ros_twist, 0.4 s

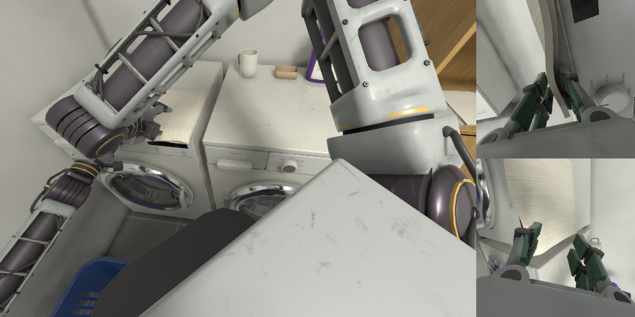R 538 -110 102, 65 -49 -58, 12 -69 72, 59. L 693 3 11, 71 -71 6, 4 -4 -100, 22. Camera 86 -45 422, 50 -38 -78, -61 -79 0

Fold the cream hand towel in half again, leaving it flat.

right_twist: {linear: {x: 0.079, y: -0.004, z: 0.028}, angular: {x: 0.65, y: -0.25, z: -0.17}}
right_gripper: {position: 0.062}
left_twist: {linear: {x: 0.000, y: 0.000, z: 0.000}, angular: {x: 0.00, y: 0.00, z: 0.00}}
left_gripper: {position: 0.022}
